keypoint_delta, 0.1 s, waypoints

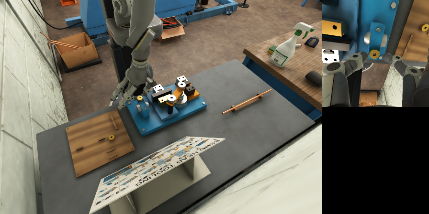R -87 588 500, -9 99 -6, -81 -11 -57, 33, tips 0 -29 176, 30 118 163, 0 27 178, -30 118 163. Base. Camera 729, 2 81 59, 100 -2 0

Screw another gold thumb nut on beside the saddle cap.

R500500500568509549432491452t500448505i500479512m500546504r500480512 B500500500
